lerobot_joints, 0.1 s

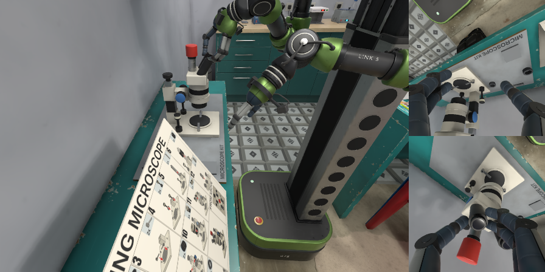R joints -49 -6 132 -61 -97 -102, 426 -37 1075, 49 4 -87, -63 71 -32, 26, tips 0 -22 145, 12 22 146, -12 21 146. L joints -20 -42 137 -36 -64 -89, 318 178 948, 37 -26 -89, 59 81 1, 80, tips 0 48 145, 12 -49 147, -12 -49 147. Torso joints 714. Base. Camera 394 696 1279, 6 -78 -62, -100 -6 -2
{"right_j1.pos": -49.3, "right_j2.pos": -6.4, "right_j3.pos": 132.0, "right_j4.pos": -60.8, "right_j5.pos": -97.0, "right_j6.pos": -102.0, "right_grip.pos": 21, "right_thumb_x.pos": 0.0, "right_thumb_y.pos": -21.8, "right_thumb_z.pos": 145.0, "right_index_x.pos": 11.5, "right_index_y.pos": 21.9, "right_index_z.pos": 146.5, "right_middle_x.pos": -11.5, "right_middle_y.pos": 20.6, "right_middle_z.pos": 146.3, "left_j1.pos": -20.3, "left_j2.pos": -42.1, "left_j3.pos": 137.4, "left_j4.pos": -36.3, "left_j5.pos": -63.5, "left_j6.pos": -88.6, "left_grip.pos": 64, "left_thumb_x.pos": 0.0, "left_thumb_y.pos": 48.2, "left_thumb_z.pos": 145.5, "left_index_x.pos": 11.5, "left_index_y.pos": -49.2, "left_index_z.pos": 146.9, "left_middle_x.pos": -11.5, "left_middle_y.pos": -49.0, "left_middle_z.pos": 146.9, "t1.pos": 713.9, "forward.pos": 0.0, "left.pos": 0.0, "turn_left.pos": 0.0}

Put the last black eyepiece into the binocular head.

{"right_j1.pos": -49.5, "right_j2.pos": -6.1, "right_j3.pos": 133.5, "right_j4.pos": -60.5, "right_j5.pos": -98.0, "right_j6.pos": -103.4, "right_grip.pos": 34, "right_thumb_x.pos": 0.0, "right_thumb_y.pos": -32.8, "right_thumb_z.pos": 145.0, "right_index_x.pos": 11.5, "right_index_y.pos": 32.5, "right_index_z.pos": 146.5, "right_middle_x.pos": -11.5, "right_middle_y.pos": 31.6, "right_middle_z.pos": 146.3, "left_j1.pos": -12.0, "left_j2.pos": -29.3, "left_j3.pos": 128.6, "left_j4.pos": -34.8, "left_j5.pos": -70.2, "left_j6.pos": -96.8, "left_grip.pos": 47, "left_thumb_x.pos": 0.0, "left_thumb_y.pos": 36.1, "left_thumb_z.pos": 145.5, "left_index_x.pos": 11.5, "left_index_y.pos": -38.2, "left_index_z.pos": 146.9, "left_middle_x.pos": -11.5, "left_middle_y.pos": -38.0, "left_middle_z.pos": 146.9, "t1.pos": 713.9, "forward.pos": 0.1, "left.pos": -0.2, "turn_left.pos": 0.0}
